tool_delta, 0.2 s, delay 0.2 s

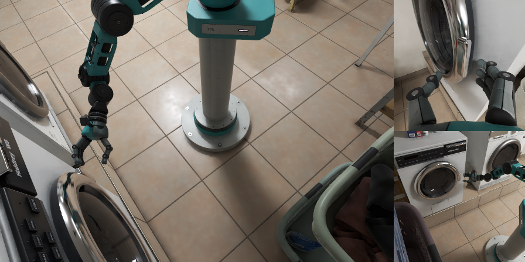R -368 658 268, 1 18 -98, -100 -9 -2, 60, tips 0 -38 121, 19 36 123, 0 36 123, -19 36 123. Camera 1405, -5 87 48, 100 5 0

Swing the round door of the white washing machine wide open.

R497502522495499499501t500499501i500500500m500500500r500500500
